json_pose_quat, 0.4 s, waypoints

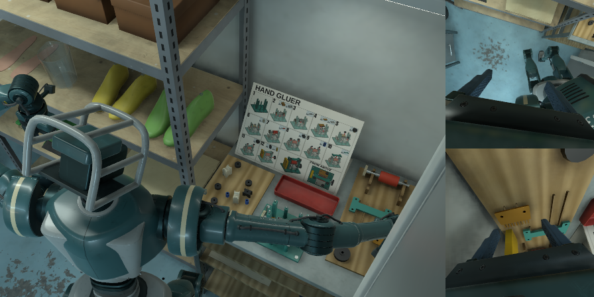R 257 -807 68, 38 -13 -91, 32 95 0, 87. L 229 221 432, 0 0 -100, -34 -94 0, 110. Base. Camera -501 -402 1421, 61 10 -79, 14 -99 -2
{"right": {"position": [0.257, -0.807, 0.068], "rotation": [0.205, 0.156, 0.966, -0.033], "gripper": 0.087}, "left": {"position": [0.229, 0.221, 0.432], "rotation": [0.000, -0.985, 0.173, 0.001], "gripper": 0.110}, "base": [0.000, 0.000, 0.000]}

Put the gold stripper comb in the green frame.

{"right": {"position": [0.254, -0.818, 0.042], "rotation": [0.204, 0.152, 0.966, -0.033]}}
